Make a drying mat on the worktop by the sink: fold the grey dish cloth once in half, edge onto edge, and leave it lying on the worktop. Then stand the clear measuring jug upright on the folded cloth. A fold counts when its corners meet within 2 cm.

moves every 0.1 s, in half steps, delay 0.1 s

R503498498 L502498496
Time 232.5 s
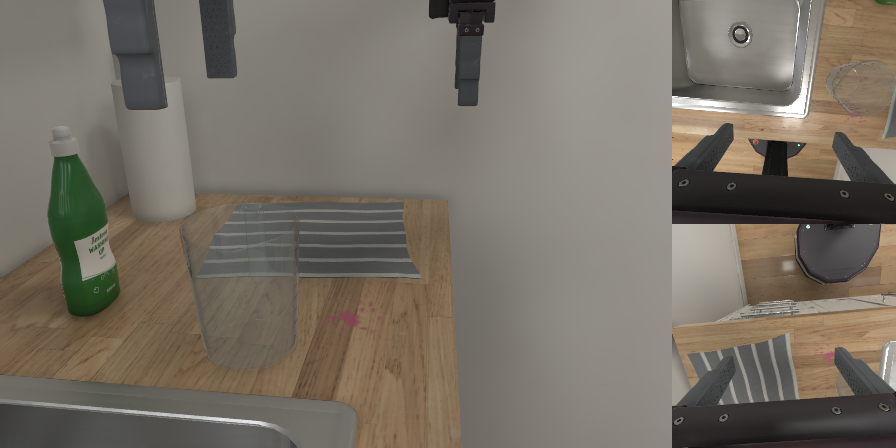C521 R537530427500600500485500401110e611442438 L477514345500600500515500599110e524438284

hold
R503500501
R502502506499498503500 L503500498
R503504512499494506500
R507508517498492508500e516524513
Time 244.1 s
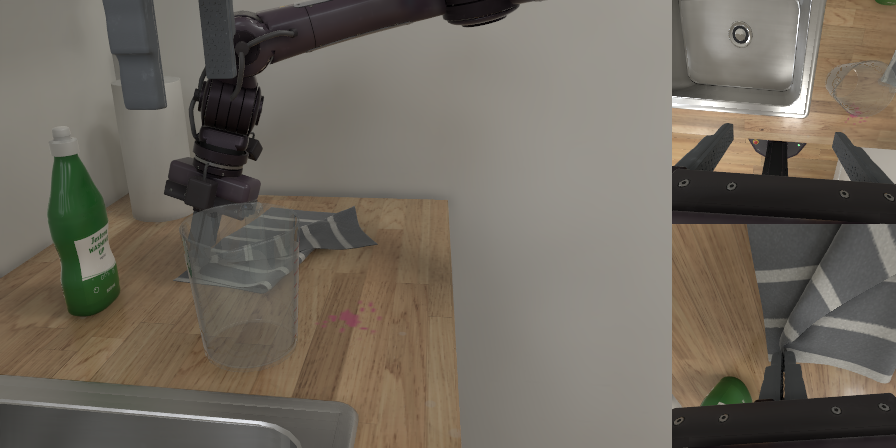C521 R449585432471595489592525470002e541498433 L477514345500600500515500599110e524438283

hold
hold
hold
hold
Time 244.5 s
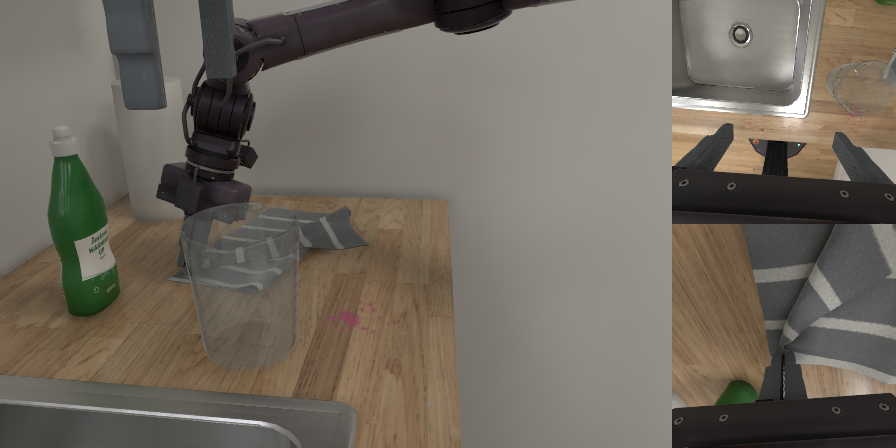C521 R447585432470595488591525468002e540499433 L477513345500600500515500599110e524438283

hold
R502498496500500500522
hold
R505498497
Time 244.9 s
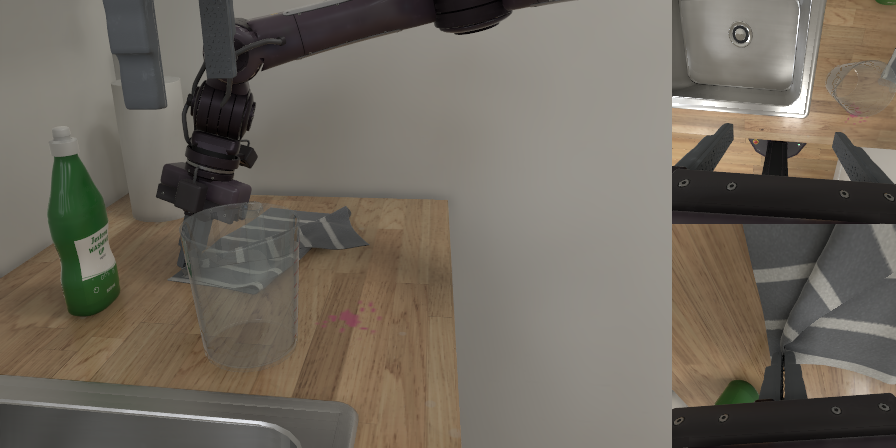C521 R447585432470595487591524468002e540499433 L477514345500600500515500599110e524438283

hold
hold
hold
R494500502
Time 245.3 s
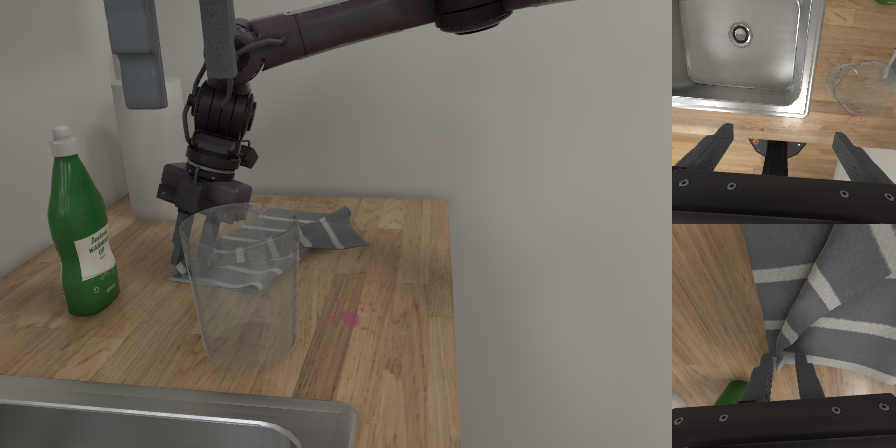C521 R447585432470595487591524468024e540499433 L477514345500600500515500599110e524438283

R476502507
R471488510501500502500
R481462508502500506500
R514450510503508505500
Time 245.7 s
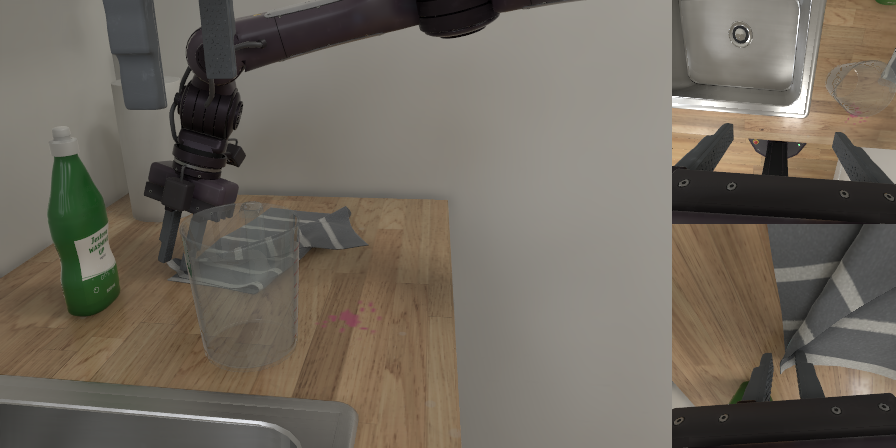C521 R441581434468594488591527467024e535498427 L476514345500600500515500599110e524438283

R555452514506518498500
R586462518506528491503
R602478517506534487500
R608492518505538482505
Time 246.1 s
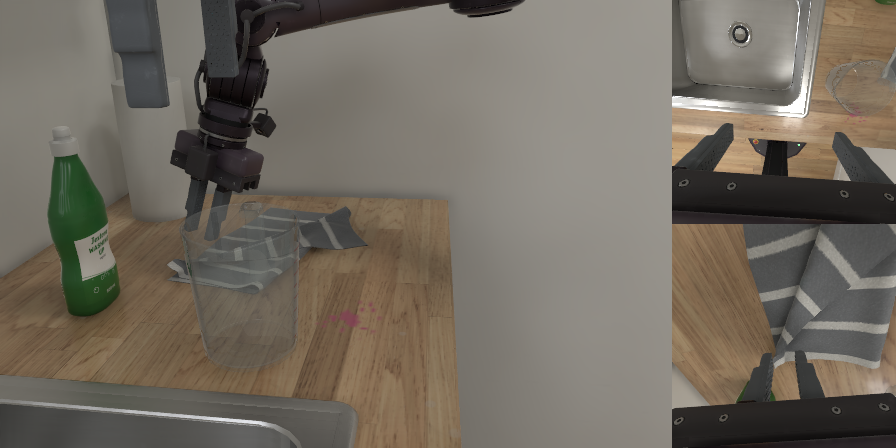C521 R457575438472596498584524452025e550494442 L478513345500600500515500599110e524438283

R609498519505540482500
R610500521502540482500
R609502524500540481500
R609506527496542483500
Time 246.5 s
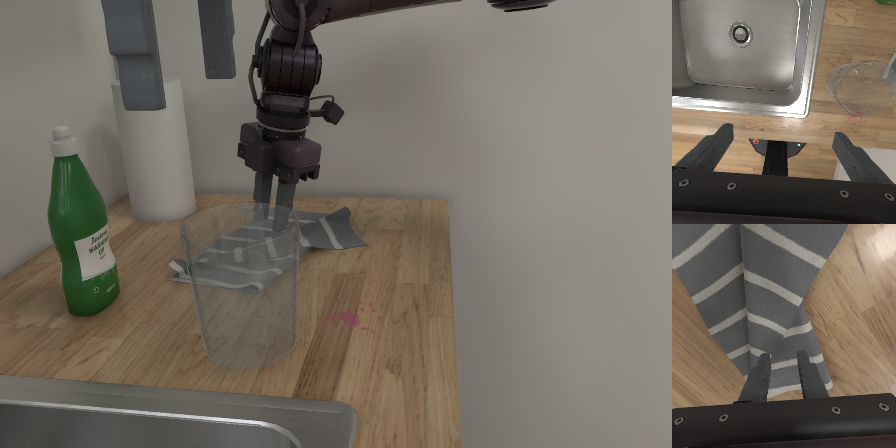C521 R480575444485599507569515429029e563494450 L477514345500600500515500599110e524438283

R609510527491544487500
R604512527488544486500e554496520
R597510527490542488500e549492516
R579508522491534489500
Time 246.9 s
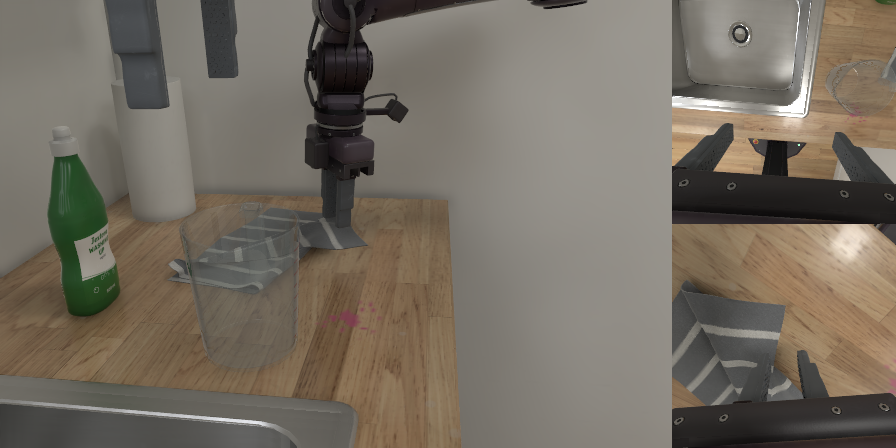C521 R503577450496600503542504409029e577493455 L477513345500600500515500599110e524438283

R557506513494522492500
R532502505497514495500
R513500501
hold
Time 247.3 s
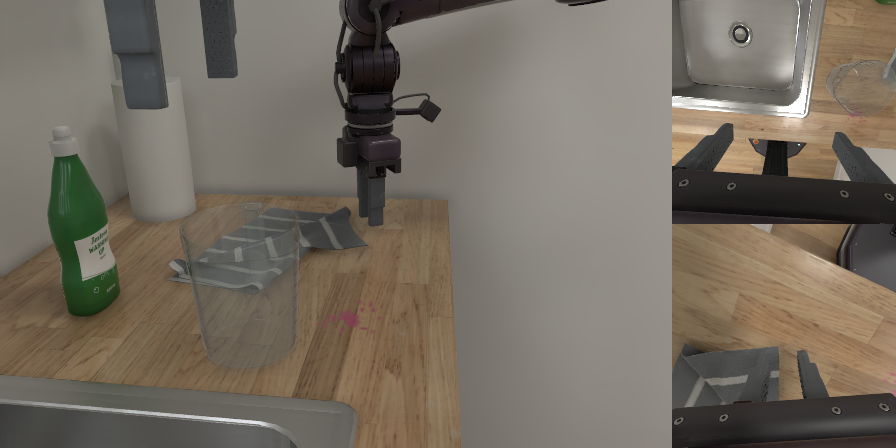C521 R511578453500600500531500405029e582493456 L477514345500600500515500599110e524438283

hold
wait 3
R503498498
hold
hold
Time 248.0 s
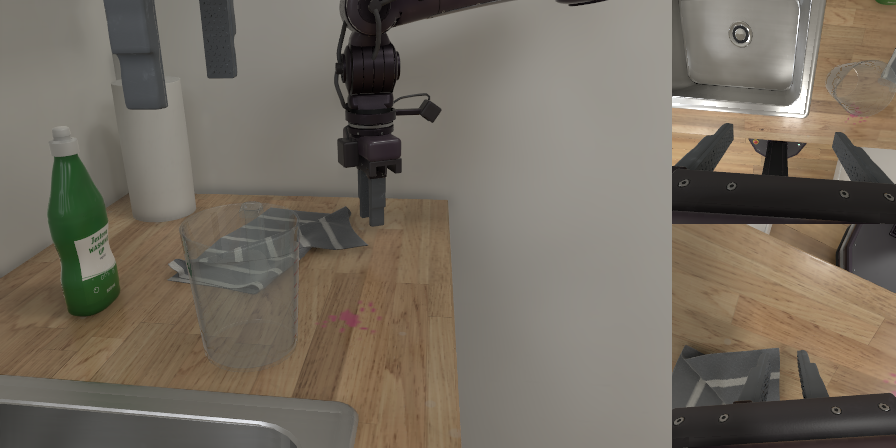C521 R511578453500600500531500405029e582493456 L477514345500600500515500599110e524438283

hold
R493512500500508500500
R483528504501514502500
R486530504501512502500
R491524501500508500500
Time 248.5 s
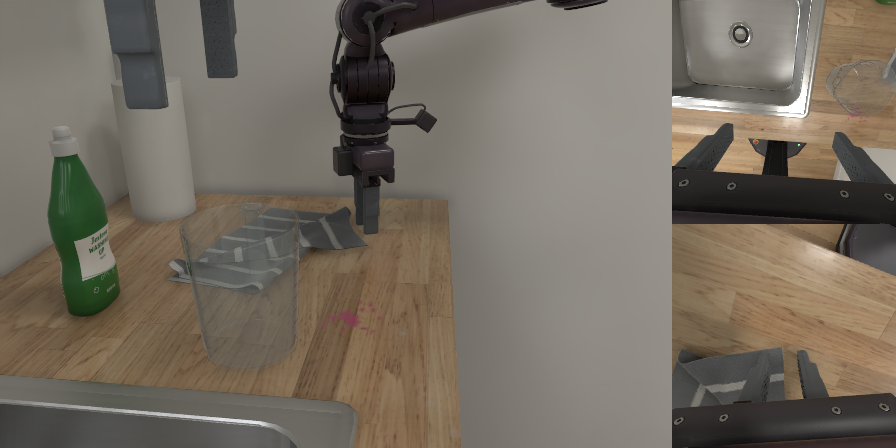C521 R508583454500600500524500403029e579495455 L477514345500600500515500599110e524438283

R497520499502506499500
R502518499
R502516499
R502514499
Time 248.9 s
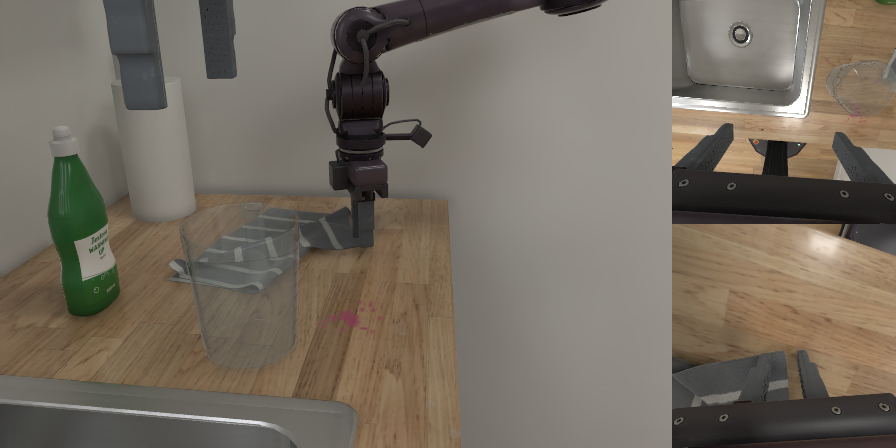C521 R507588454501600500522500402029e577496455 L477514345500600500515500599110e524438283

R501508497
hold
R503502498498500501471
hold
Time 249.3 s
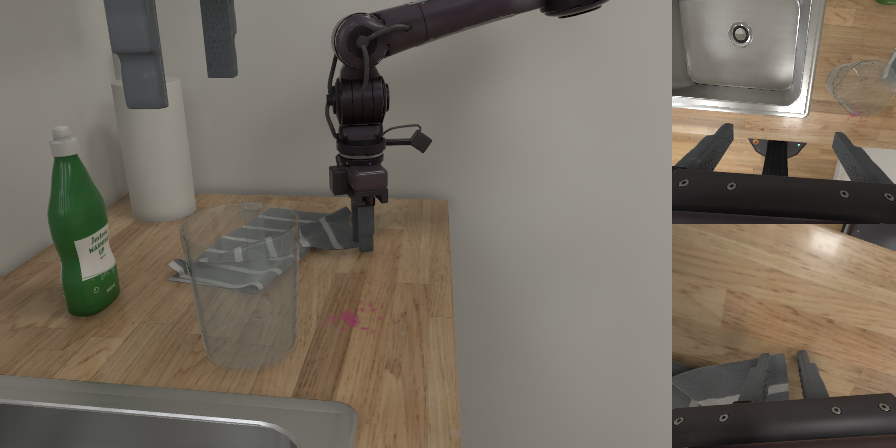C521 R507589454500600500522500402029e577496455 L477514345500600500515500599110e524438283

hold
hold
hold
hold
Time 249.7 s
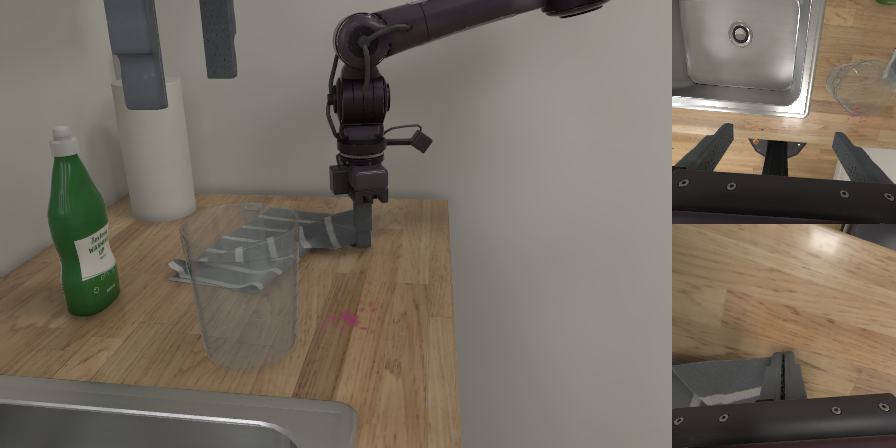C521 R507589454500600500522500402002e578496455 L477514345500600500515500599110e524438283

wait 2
R493484507507490503500
R483464518513478508500
R476448525515474512500
R474442527515472512500
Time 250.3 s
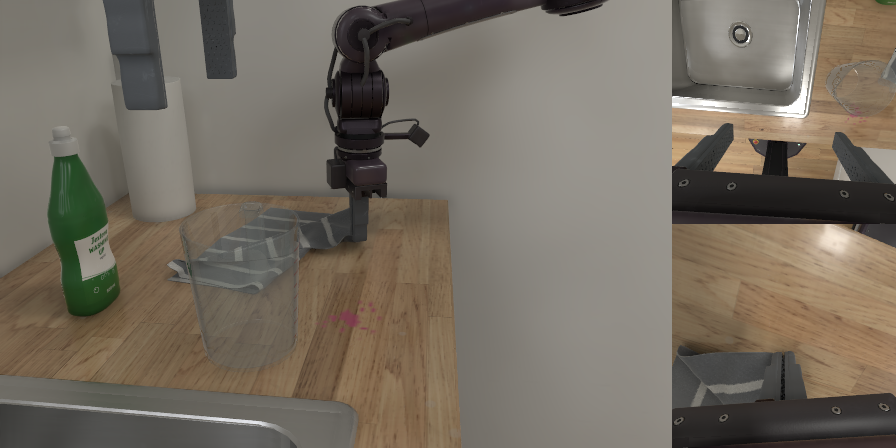C521 R505584457495600506532507405001e579495455 L477514345500600500515500599110e524438283

R471442529518470512500
R470444531518468510500
R469448533518470505500
R468450535520470501500
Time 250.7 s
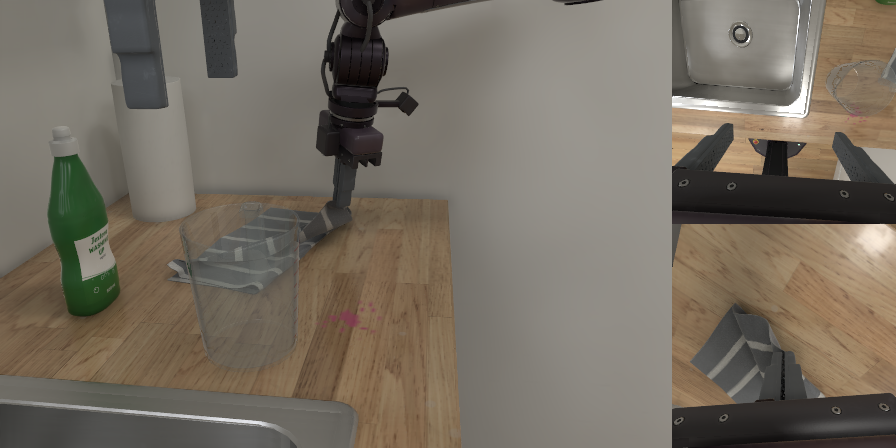C521 R498572464485598516551522417001e581492456 L477513345500600500515500599110e524438283

R468452535522468500500
R467452534522470500500
R469454533522470497500
R468460535522470497500
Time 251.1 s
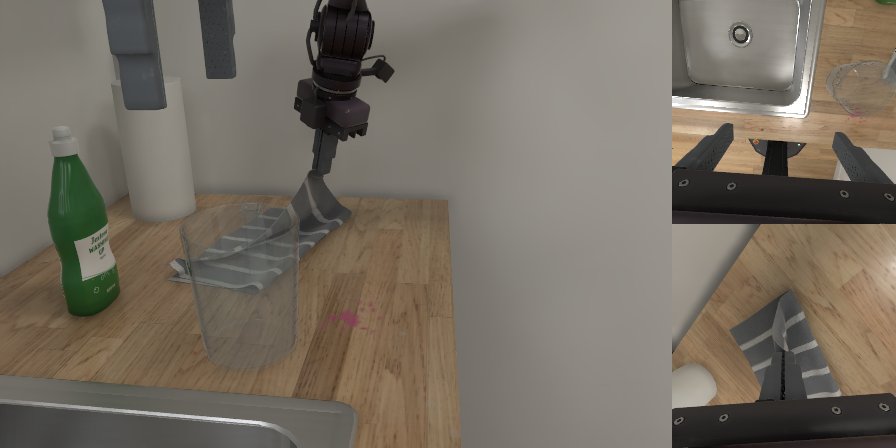C521 R490562473480594527569533435001e577490455 L477514345500600500515500599110e524438283

R468488535521472496500
R470522534519474492500e466502492
R470550534519474490500e458506487
R472562533519476490500
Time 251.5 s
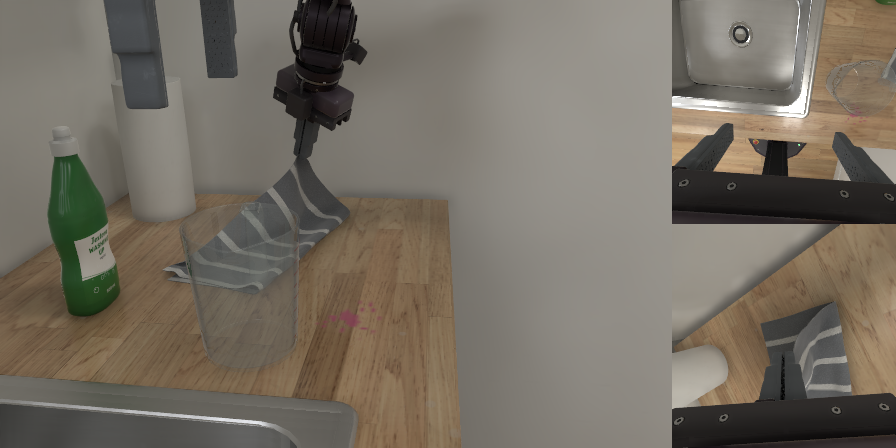C521 R483562481478591536582537457001e570490453 L477513345500600500515500599110e524438283

R478554524516482492500
R487538516511488495500
R497518507506494498500
R502504499
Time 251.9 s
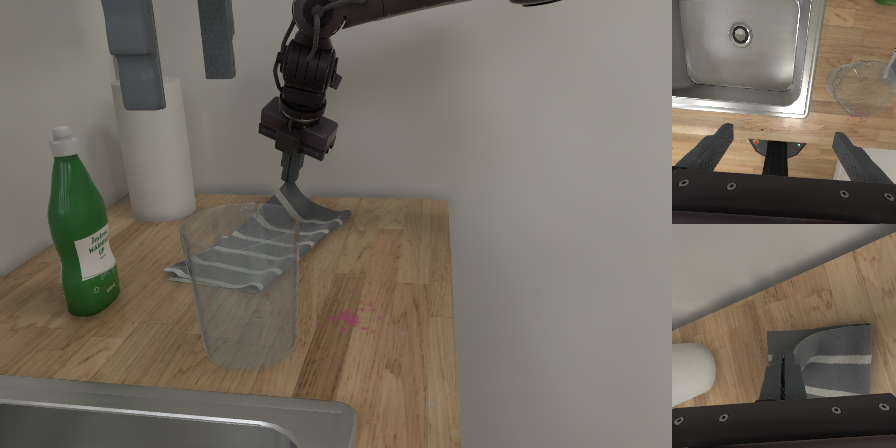C521 R478573487479588543589535472001e565493451 L477514345500600500515500599110e524438283

R502498496
hold
hold
R492512510
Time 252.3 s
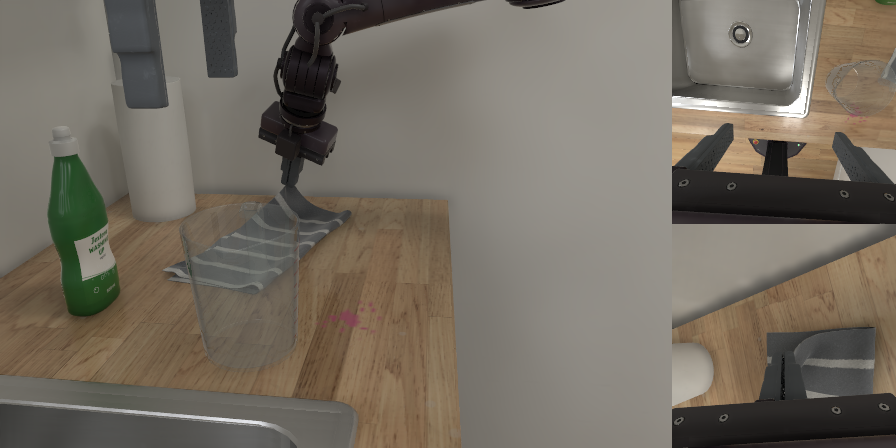C521 R478573486478588543589536472001e565493451 L477513345500600500515500599110e524438283

R482526524502500499500
R475534531
R472534533504500499500
R477530530
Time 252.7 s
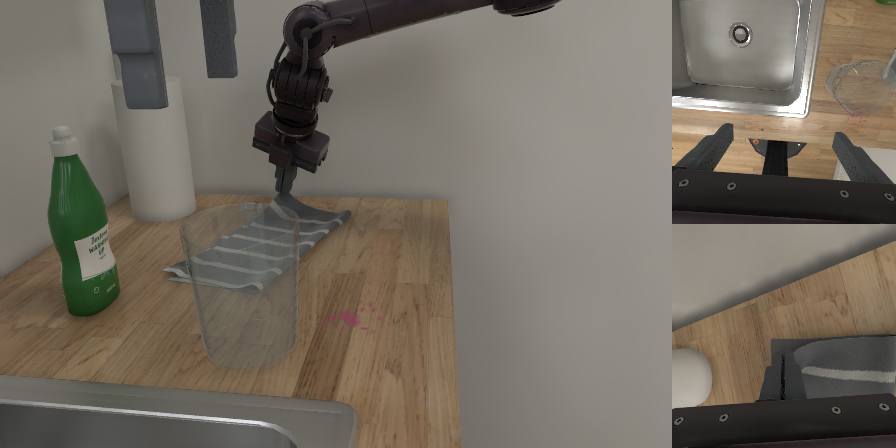C521 R473580492479588544589535472001e557497446 L477514345500600500515500599110e524438283

R484522523503500501500
R493510512
R500500500
hold
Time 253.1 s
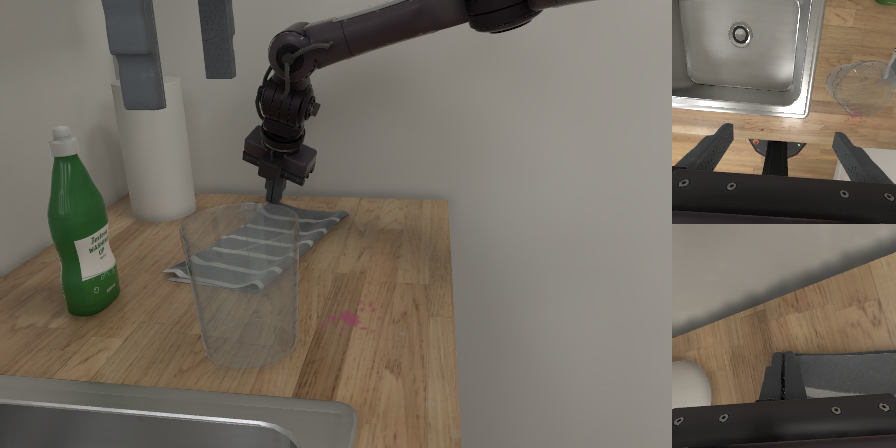C521 R469584497480587545589536472001e552499443 L477514345500600500515500599110e524438283

hold
R503496498500500500523
hold
hold
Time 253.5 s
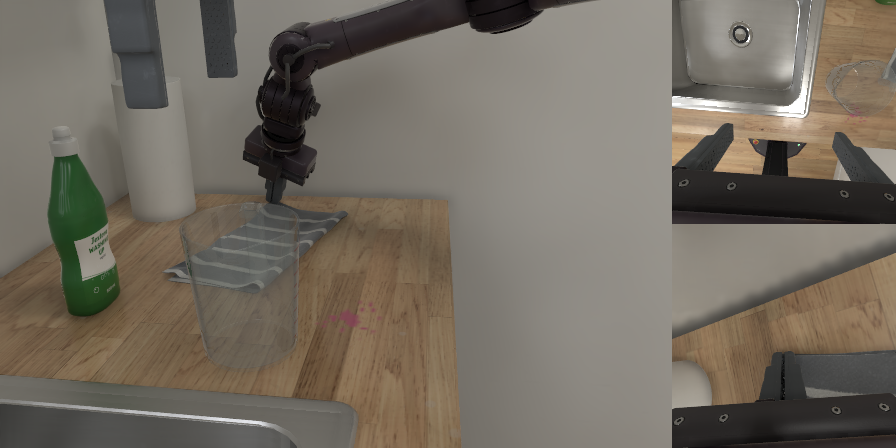C521 R470584497480587545589536472001e552499443 L477513345500600500515500599110e524438283

hold
hold
hold
R501498497
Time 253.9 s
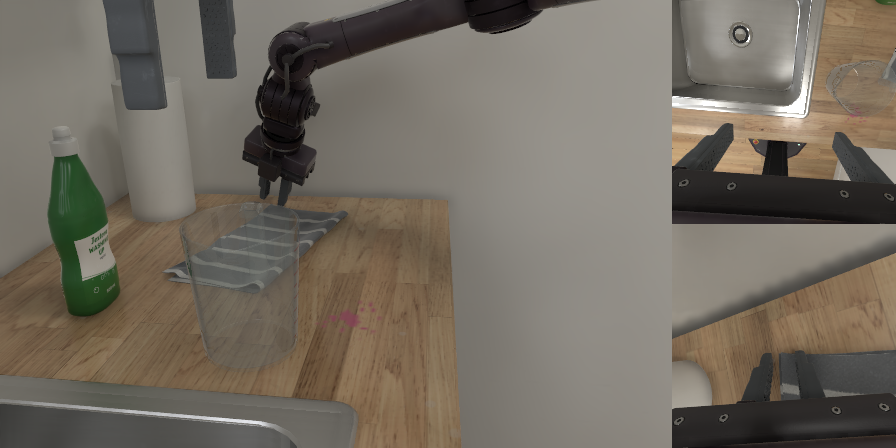C521 R469584497480587545589536472024e552499443 L477514345500600500515500599110e524438283

R489500502
R477500505
R472490504
R477476501
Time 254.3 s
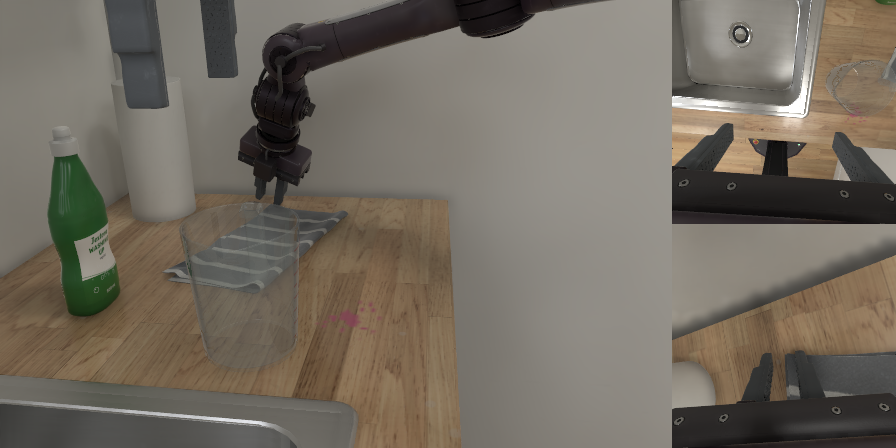C521 R466585499480587545589535472024e544501436 L477514345500600500515500599110e524438283

R491456494
R507444486
R514448488
R511462491
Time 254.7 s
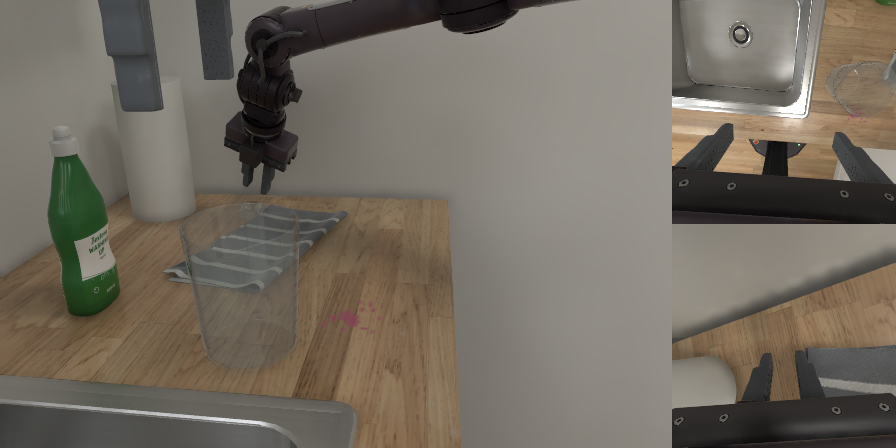C521 R463576498479587545589536472024e546496439 L477514345500600500515500599110e524438283

R504480492
hold
hold
hold
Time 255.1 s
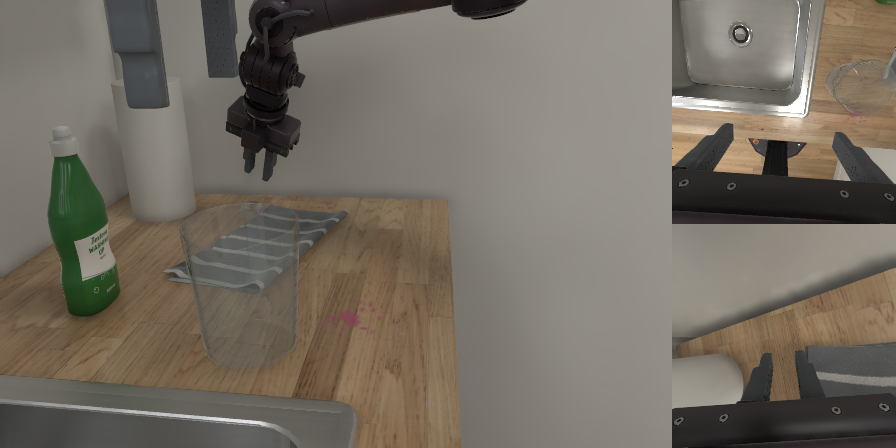C521 R463573497480587545589536472024e546495439 L477514345500600500515500599110e524438283

hold
hold
R507496496
R508496494
